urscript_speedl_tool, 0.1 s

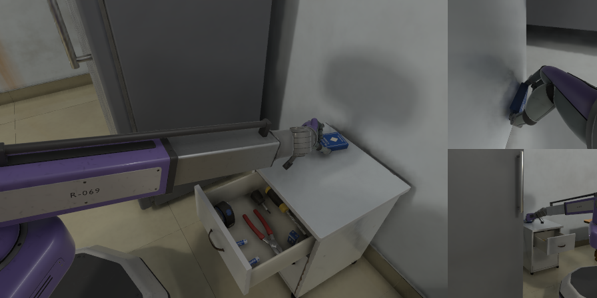R 320 632 723, 80 58 18, -22 1 97, 35, tips 14 9 123, 16 85 123, 7 33 80, -8 30 73, -16 31 64. Camera 798, 0 67 74, 100 0 0

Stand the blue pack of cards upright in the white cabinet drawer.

speedl(in_tool([-0.077, -0.005, -0.066, 0.00, 0.00, 0.00]), a=5)
rq_move(198)
set_thumb([0.000, 0.000, 0.000])
set_index([0.000, 0.000, 0.000])
set_middle([-0.001, -0.006, -0.013])
set_ring([0.001, -0.003, -0.011])
set_little([-0.004, -0.005, -0.019])
